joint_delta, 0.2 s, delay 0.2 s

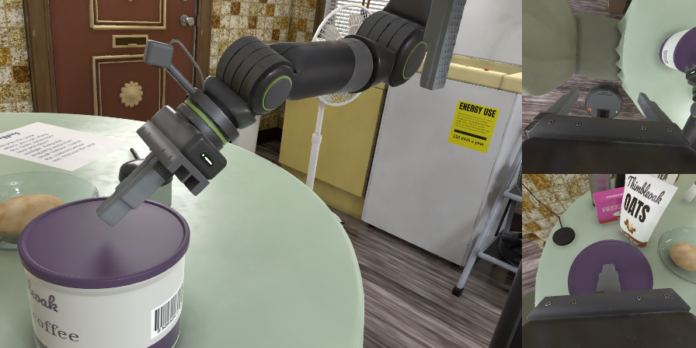R joints 29 12 62 -8 -45 -153, 717 -340 154, 71 -23 -67, -31 -95 0, 0. L joints 61 -15 58 -1 -116 25, 620 -19 344, 0 0 -100, 0 -100 0, 110. Torso joints 857. Camera 928 44 386, -69 -61 -39, -69 72 10

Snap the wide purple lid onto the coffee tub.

R501499497494500503500
